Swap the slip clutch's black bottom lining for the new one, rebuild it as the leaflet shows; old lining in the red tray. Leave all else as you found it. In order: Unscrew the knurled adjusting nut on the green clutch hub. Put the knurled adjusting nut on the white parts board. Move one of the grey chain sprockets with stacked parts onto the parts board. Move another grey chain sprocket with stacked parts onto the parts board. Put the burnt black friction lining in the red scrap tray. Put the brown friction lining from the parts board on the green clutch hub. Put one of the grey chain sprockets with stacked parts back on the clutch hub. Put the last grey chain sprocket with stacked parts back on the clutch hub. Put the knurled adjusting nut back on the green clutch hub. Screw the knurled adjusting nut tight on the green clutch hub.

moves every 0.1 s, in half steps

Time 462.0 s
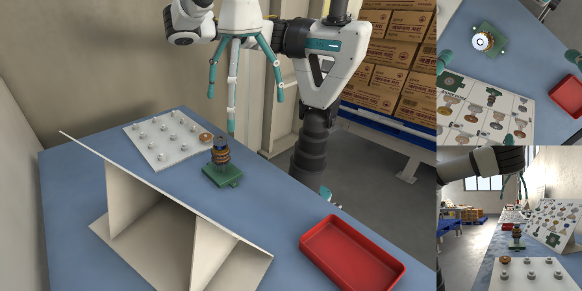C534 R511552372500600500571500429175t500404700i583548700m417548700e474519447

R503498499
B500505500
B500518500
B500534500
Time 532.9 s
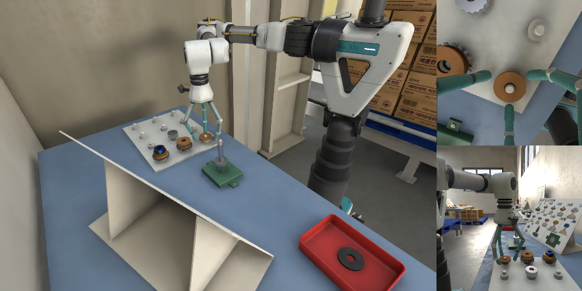C534 R483612438500600500586500550059t500464699i531518699m469518699e492538529

R503498499t500511500i491495500m509495500
Rt500502500i496498500m503498500
Rt500508498i489494498m510494498
Rt500512496i483490495m516490495
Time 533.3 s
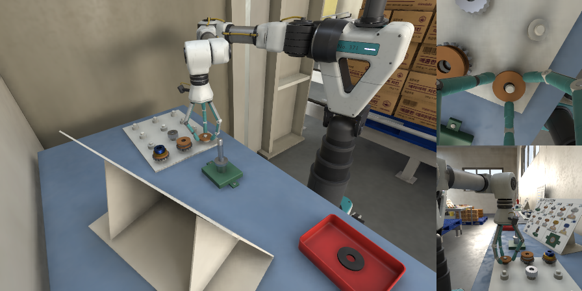C534 R483612438500600500586500550045t500471699i525514699m475514699e492538529

Rt500516496i480489494m520489494
Ri481489494
R503494499m519489494
R503480499t500513497i481489494
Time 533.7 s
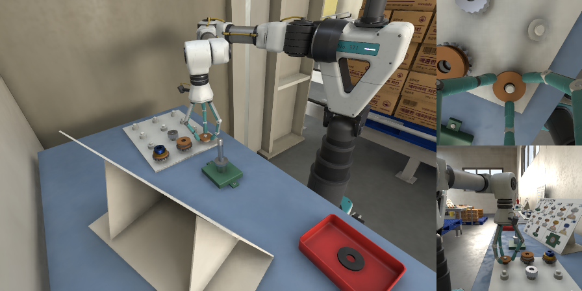C534 R483612438500600500586500550043t500472698i524514699m476514698e492538529

R504458498
R507424486
R513396470e484470474
R520382446e472456446
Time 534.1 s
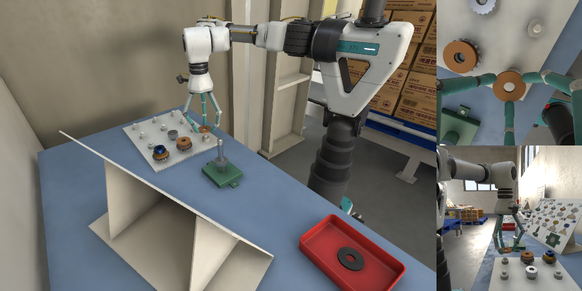C534 R484601435500600500586501550043t500472698i524514699m476514698e491536527

R528382424e464446419
R534394402e459442398
R541408385e460440385
R544426373
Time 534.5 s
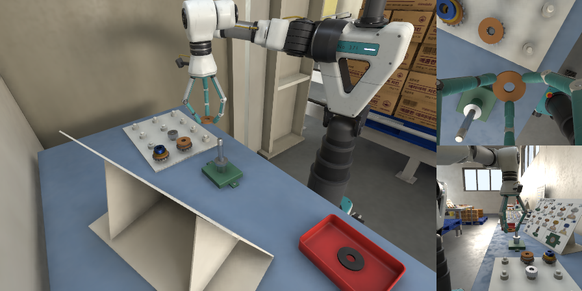C534 R488584420500600500586500550043t500472698i524514699m476514698e484527512

R547442365
R547464362
R546486367i480490494e485470370
R538508392
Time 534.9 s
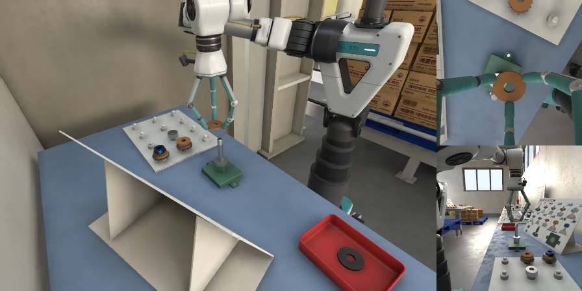C534 R495579398500600501586500550043t500472698i524514699m476514698e480519490

R527524426
R516522463
R509514484
hold
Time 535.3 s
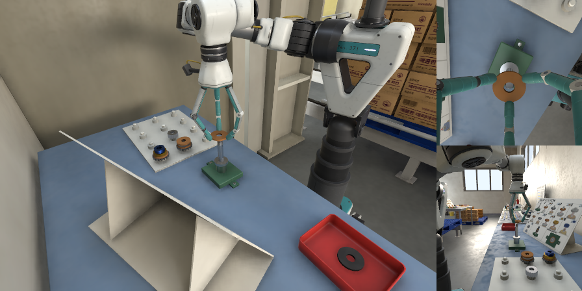C534 R497582391500600500586500550043t500472698i524514699m476514698e479519480

hold
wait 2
R503500502
R503504502
R504510501
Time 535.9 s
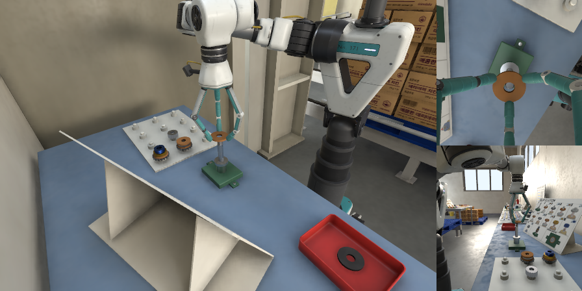C534 R497583391500600500586500550043t500472698i524514699m476514698e479519481

R504520501
R504532501
R504546501
R503556499
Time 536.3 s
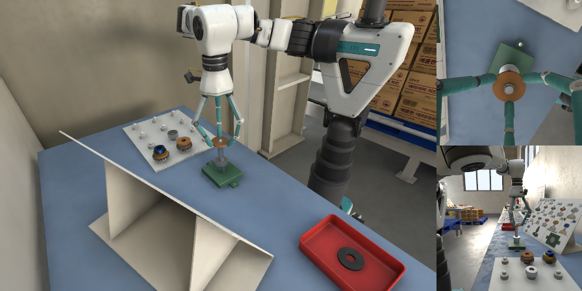C534 R498589391500600500586500550043t500472698i524514699m476514698e479521481

R503562499e494530508
R503564499e495526507
R504564501
R504554501
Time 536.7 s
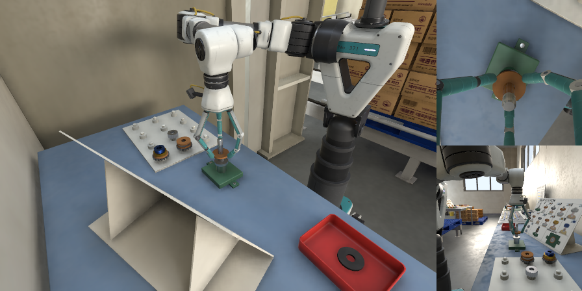C534 R498599391500600500586500550043t500472698i524514699m476514698e478526481

R503540499
R502522501
hold
R503502499
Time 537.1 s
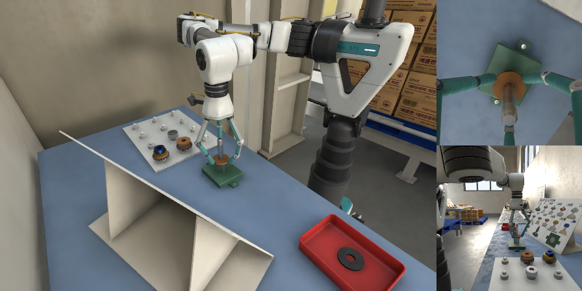C534 R498603391500600500586500550043t500472698i524514699m476514698e478528481

hold
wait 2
Rt500506499i490494497m510495497
R503500499t500501500i500500501m500500501
R503498499t500499500i501501500m499500500
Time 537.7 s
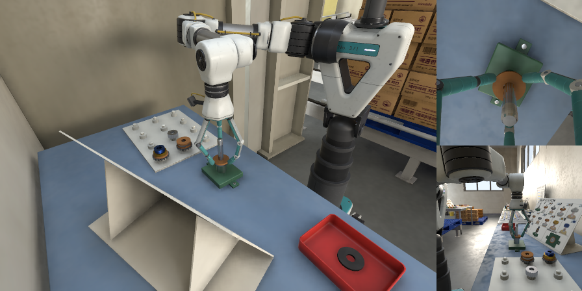C534 R498603391500600500586500550045t500471698i525514699m475515699e478528481

R503494499t500499500i501501500m499501500
R504478501t500498500i501501500m498501500
R503458499t500497500i502501500m498501500
R503426499t500491500i508504500m493504500
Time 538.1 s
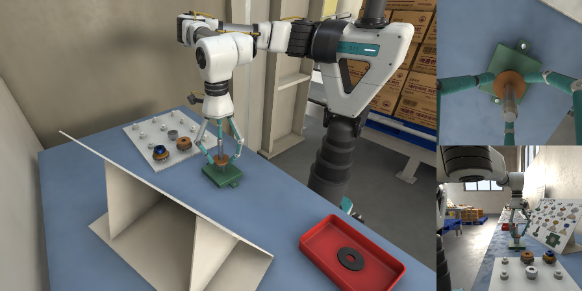C534 R498601391500600500586500550049t500469698i526516699m473516699e478527481

R502400501t500492501
R502386501
R497390508m498501500e510452510
R479412527t500499500e509462528
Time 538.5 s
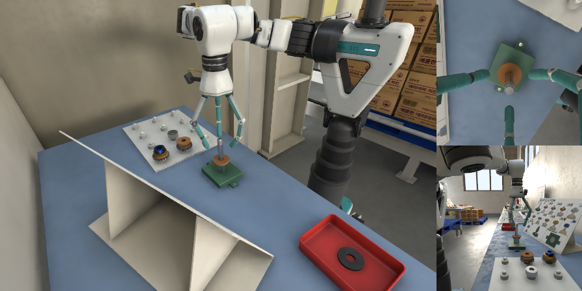C534 R497586392500600500586500550065t500461699i534519699m467519699e479521481

R457436548
R432468574m499500501
R415492587
R407518596
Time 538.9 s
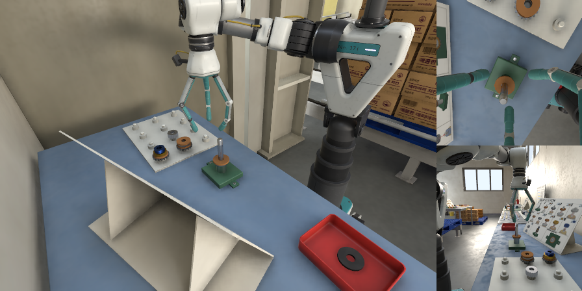C534 R488578401500600500586500550066t500460699i534520699m466520700e480520491

R407536596
R412554592e514542592
R418570587
R430588576
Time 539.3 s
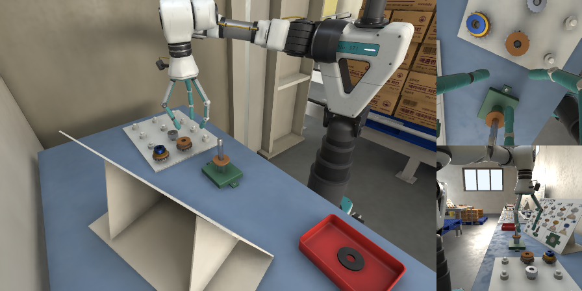C534 R473586416500600500586500550066t500460699i534520699m466520700e482527506

R442602562
R460612543
R477608526
R492590512
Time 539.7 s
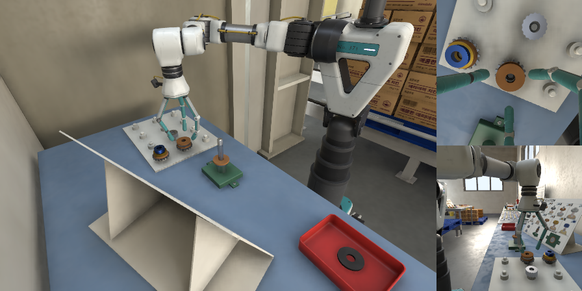C534 R465603424500600500586500550066t500460699i534520699m465520700e484534514

R499564504
R503536502
R503516499
hold
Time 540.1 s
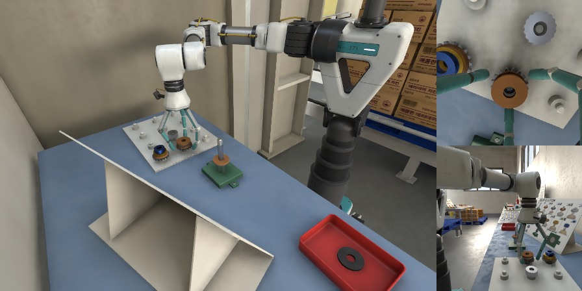C534 R465611425500600500586500550066t500460699i534520699m465520700e484537515

hold
hold
hold
Rt500505500i495497500m505497500
Rt500511500i491495500m510495500
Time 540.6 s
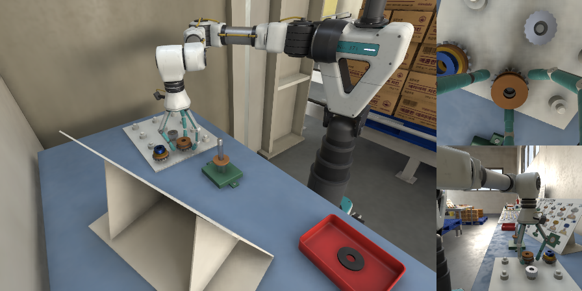C534 R465612425500600500586500550061t500463699i531518699m468518700e484537515

R502498501t500504500i495497500m505497499
Rt500510498i487493497m513493497
Rt500516495i478487493m521488493
Rt500520495i474485492m526485492
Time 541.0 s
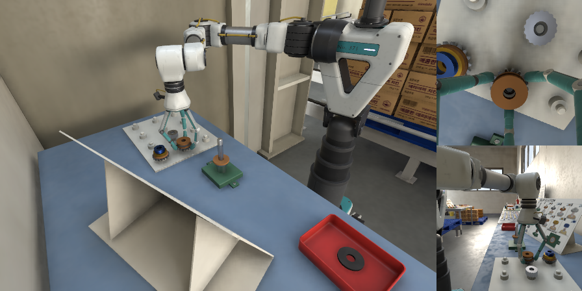C534 R465612425500600500586500550050t500469698i527516699m473516699e484537515

hold
R503494499
R503480499
R504458498e499484497
R511424491e498474492
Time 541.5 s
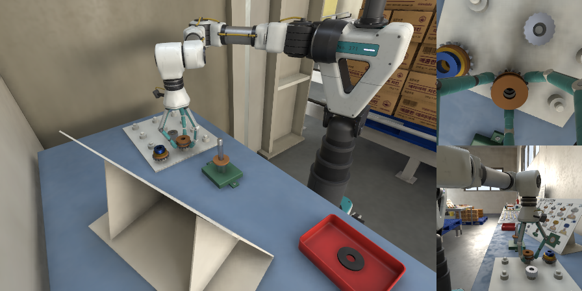C534 R465609425500600500586500550050t500469698i527516699m473516699e484536515

R524396480e496466485
R541378462e492460470
R556378447e487456452
R573388429e482452431
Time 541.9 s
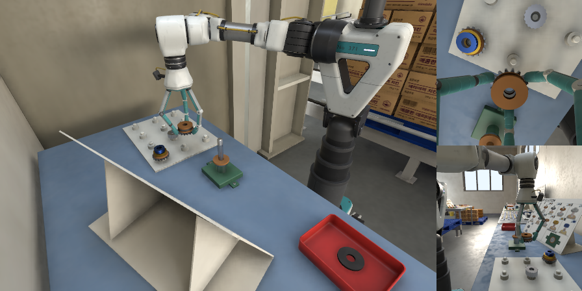C534 R470591419500600500586501550050t500469698i527516699m473516699e483530510

R585406415e484450421
R595424408
R600440401
R603462401
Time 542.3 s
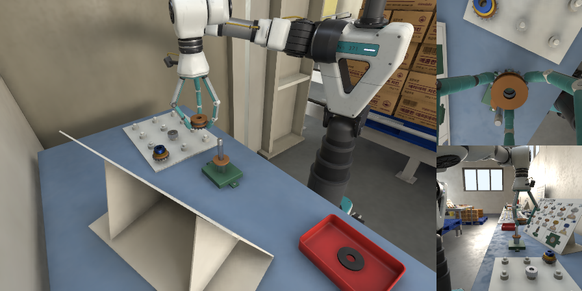C534 R485580404499600500586501550049t500469698i527516699m473516699e480522496

R600484404e493472398
R580508424e495486419
R558522448e496500449
R531522473e498506479
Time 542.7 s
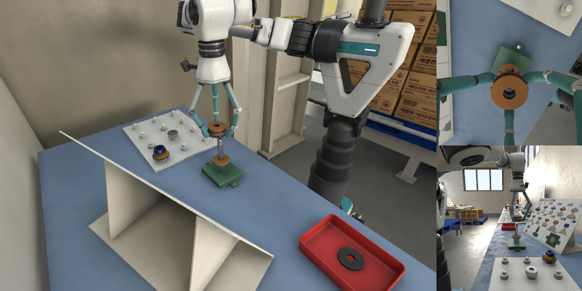C534 R497581392499600501586500550049t500469698i527516699m473516699e479518482

hold
R507502497
hold
hold
Rt500517496i475486492m526486492
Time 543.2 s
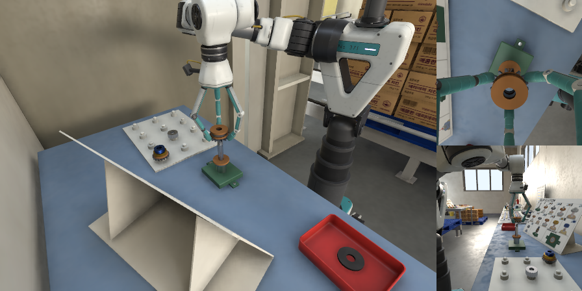C534 R497582391500600500586500550049t500469698i527516699m473516699e479519480

R503500499
R504510501
R504518501
R504524501
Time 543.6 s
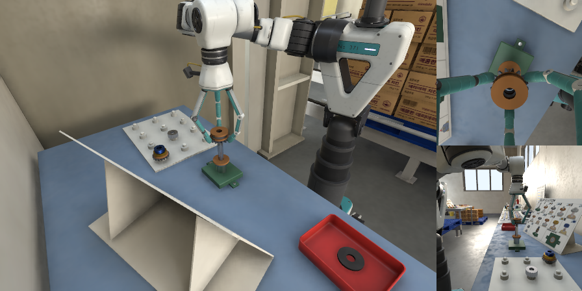C534 R498584391500600500586500550049t500469698i527516699m473516699e479519481

R503526499
R504526498
R503532499
R503538499
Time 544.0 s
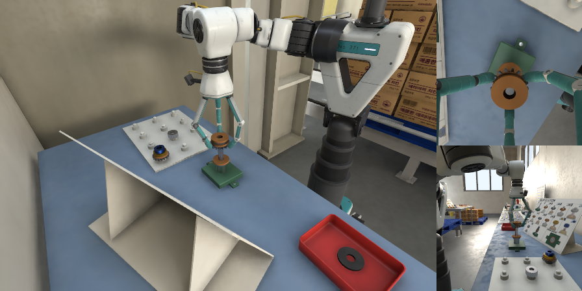C534 R498590391500600500586500550049t500469698i527516699m473516699e479522480

R503548499
R503556499
R504556501
R504548501e498518503
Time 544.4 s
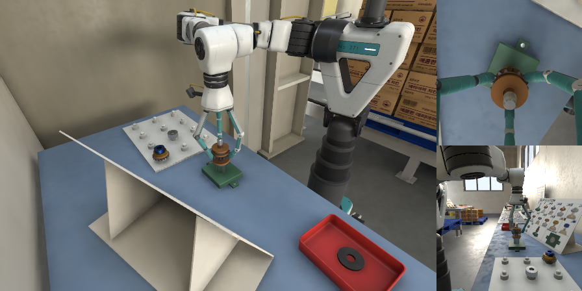C534 R498598391500600500586500550049t500469698i527516699m473516699e478526480

R504532501e498512506
R503516499
hold
Ri474487492m525485491
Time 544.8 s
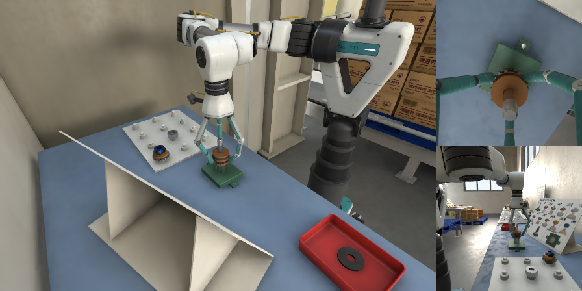C534 R498602391500600500586500550049t500469698i527516699m473516699e478527480

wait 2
R503498499t500509499i487493497m513492497
R503500499t500499500i500499500m501500500
R503498499i501500500m499501500
R503494499t500499500i501501500m499501500
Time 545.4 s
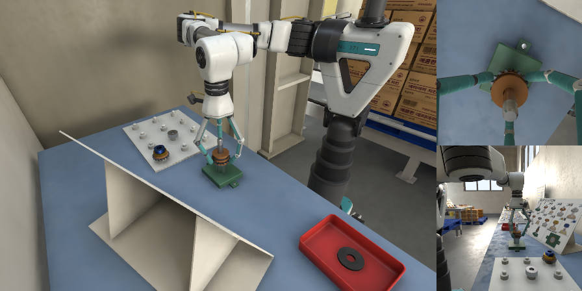C534 R498602391500600500586500550054t500467699i529517699m471517699e478528481

R503478499t500498500i501501500m499501500
R504458501t500497500i502501500m498501500
R504426501t500494500i505502500m495503500
R502400501i505502500
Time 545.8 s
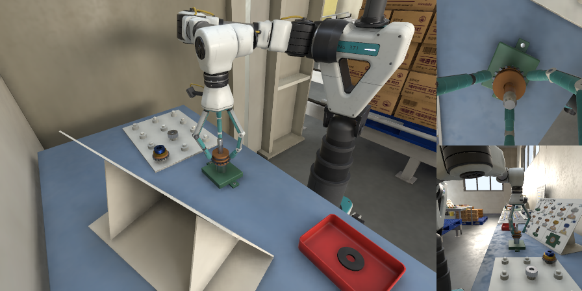C534 R498595391500600500586500550062t500462699i532519699m468519699e478526481

R502390501e509454501
R495394504t500499501e510454507
R471414514
R440436524
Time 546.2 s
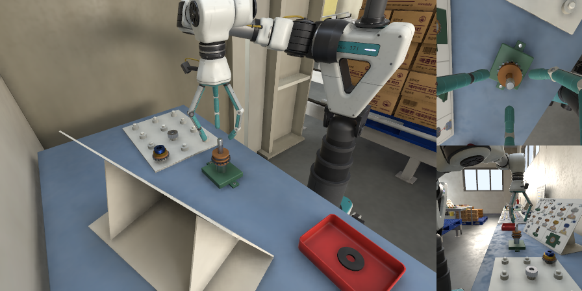C534 R494579393500600500586500550066t500460700i534520699m466520699e480518483

R408460538
R387480548
R377500551e501520554
R371514552
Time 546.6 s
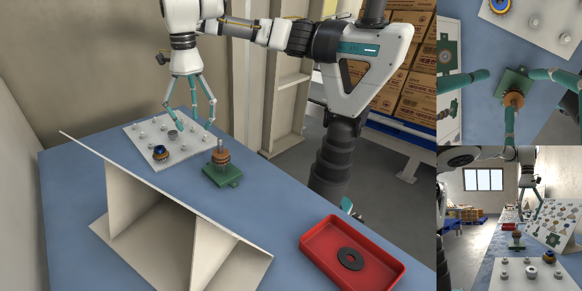C534 R477577399500600500586500550066t500461700i534520699m466520699e480520489

R374528552
R377540551
R384556548
R392570544
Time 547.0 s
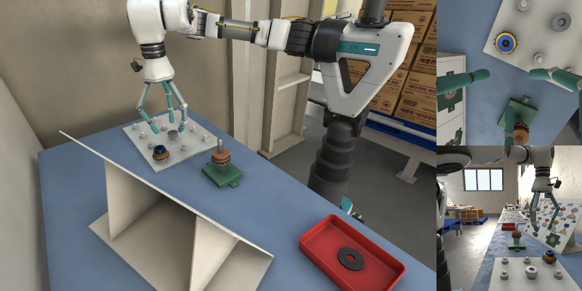C534 R458584407501600500586499550066t500461700i534520699m466520699e480525495

R412590536e498540520
R433606529e499536516
R461614517
R482610509
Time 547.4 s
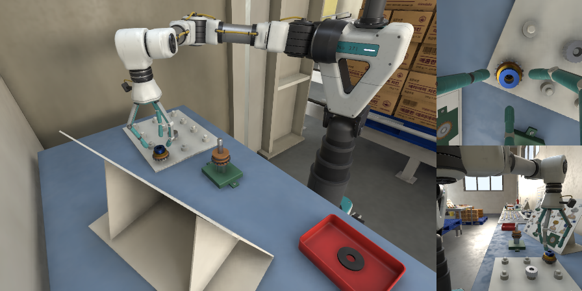C534 R447600411501600500586499550066t500461700i534520699m466520699e479530497

R498590503
R502566501
R503536499
hold
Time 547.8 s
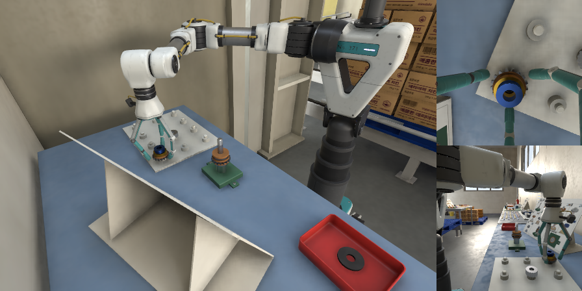C534 R446611412500600500586500550066t500461700i534520699m466520699e479535498

hold
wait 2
Rt500503500i498499500m502498500
R503498499500502500500t500509500i493496500m507496500
Rt500501500i499499500m501499500
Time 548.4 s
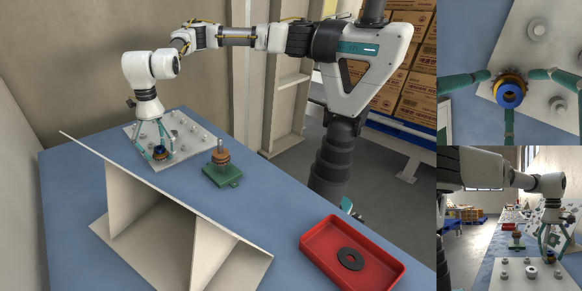C534 R446612412500600500586500550060t500464700i532518699m468518699e479535498

Rt500507499i491495499m509495499
Rt500514496i482490495m518489495
R504498501t500524494i472484492m528484492
hold
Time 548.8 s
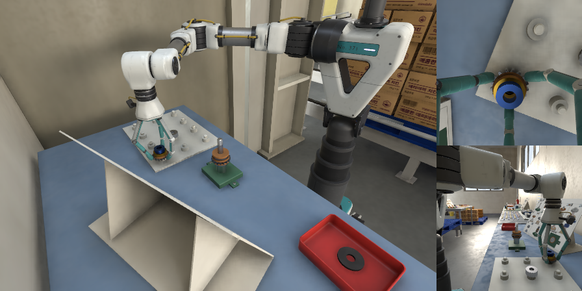C534 R446612412500600500587500550050t500469698i527516699m472516699e479535498

R504494501t500519495m526485492
R504482501
R506462499
R513430495
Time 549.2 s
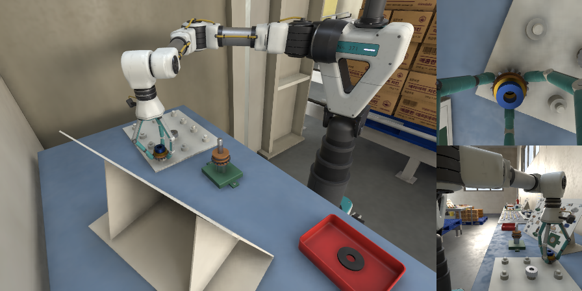C534 R446610412500600500587500550049t500470698i527516699m473516699e479535498

R527402489
R550386481e501462491
R570384473e502456487
R590394465e501458481
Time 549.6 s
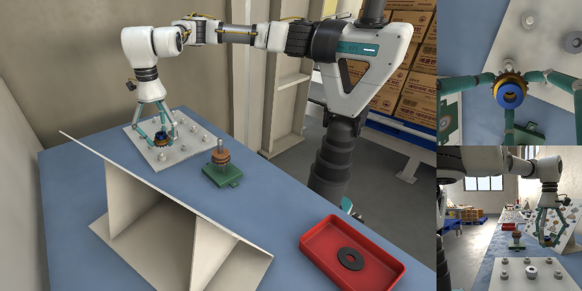C534 R452595409500600500587500550049t500470698i527516699m473516699e479530497

R606408459e501460471
R618424455e500466468
R625436453e502468465
R629450451e500470458
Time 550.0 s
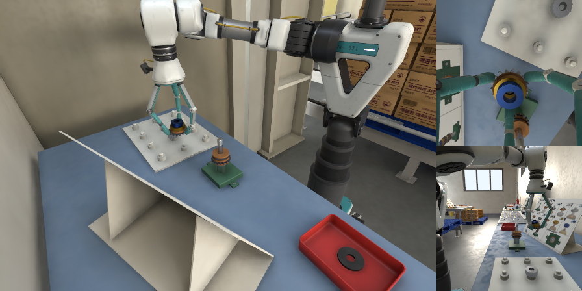C534 R469582402499600500587501550049t500470698i527516699m473516699e479523493

R632464450e500470454
R629480451
R625496453i474486492
R598514463
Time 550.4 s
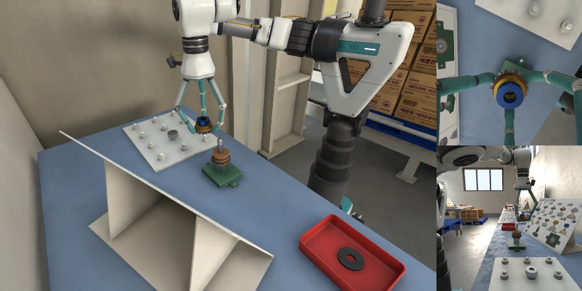C534 R489578395499600500587501550049t500470698i527516699m473516699e479519484

R569524475
R535520488
R518512495
hold
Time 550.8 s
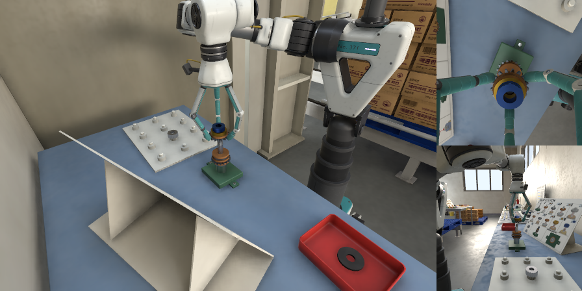C534 R497582391500600500587500549049t500470698i527516699m473516699e479519480

hold
hold
hold
R502504501
R502514501
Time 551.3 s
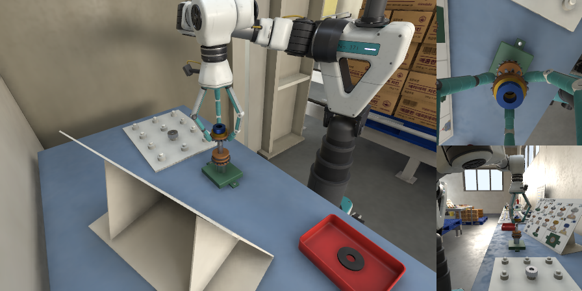C534 R497583391500600500587500550049t500470698i527516699m473516699e479520480

R502522501
R503526499500498500500
R503526499t500518496i473487492
R503528499e498508506
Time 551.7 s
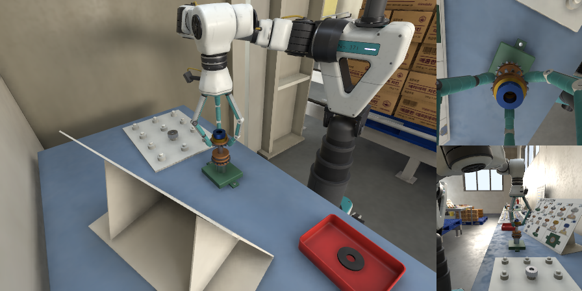C534 R497587391500600500586500550049t500470698i527516699m473516699e479522480

R503530499e498510506
R503534499i474486492m527485491
R503534499
R504530501
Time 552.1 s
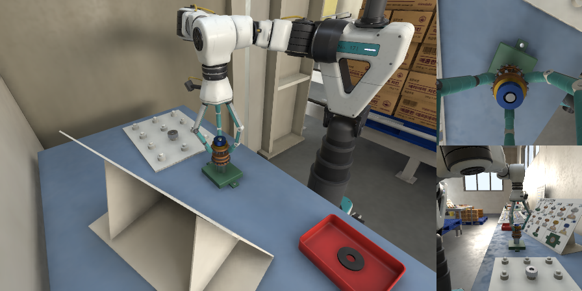C534 R497593391500600500586500550049t500470698i527516699m472516699e478523481

R504520501
hold
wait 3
R503498499t500509498i487493496m514492496
R503500499t500500501i500500501m500500501
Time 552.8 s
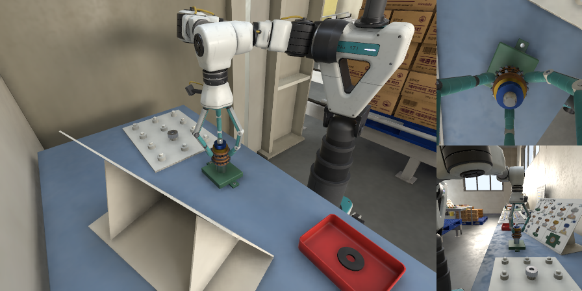C534 R497596391500600500586500550050t500470698i527516699m472516699e478525481

R503498499t500499500i501500500m499500500
R503492499t500499500i501501500m499501500
R503480499t500498499i501501499m499501499
R503460499t500498500i502501500m498501500
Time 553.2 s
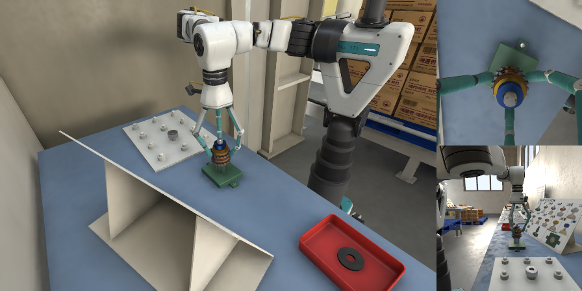C534 R497595391500600500586500550055t500468699i529518699m470518699e478525481

R503434499500498500500t500494500i505502500m495502500
R501414503500494500500t500494501
R493416514500488500500e507468517
R477428530500484500500
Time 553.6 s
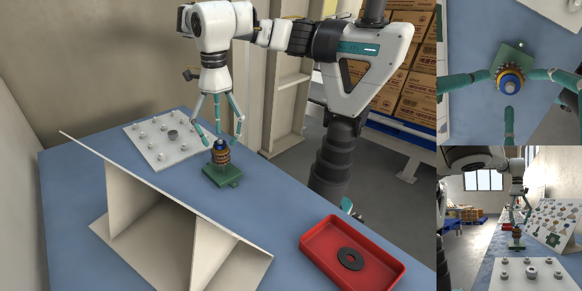C534 R497584392500600500585500553065t500461699i534520699m466520699e479521481

R454450556500482500500t500499500
R433470580500480500500
R417488596500480500500
R411502604502480501500e514532607
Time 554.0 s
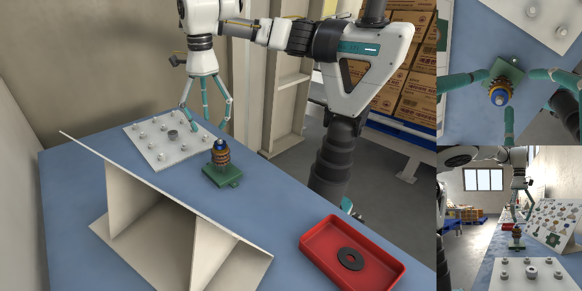C534 R488578402500600499579500561066t500460699i534520699m466520699e480521493

R410514606502480501500e519530606
R410522606502480501500
R413530605502480501500
R414538603502480501500
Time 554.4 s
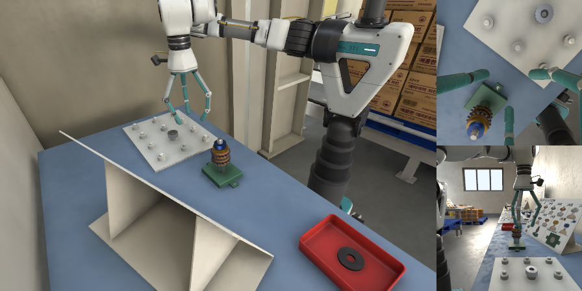C534 R473581419501600499572500570066t500460699i534520699m466520699e483526509

R416550600502478501500
R420560595502478501500
R424574589500480500500
R433586580501480503500
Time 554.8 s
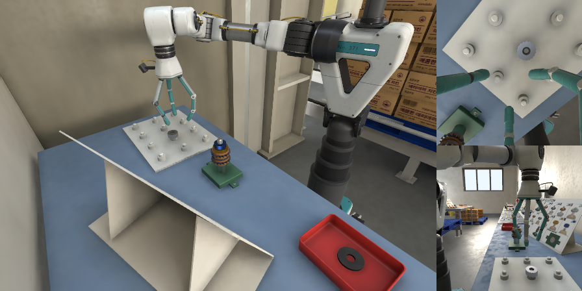C534 R459590434501600500563499578066t500460699i534520699m466520699e487533520

R450596562501484503500
R466596542501486503500
R483582525
R493562510
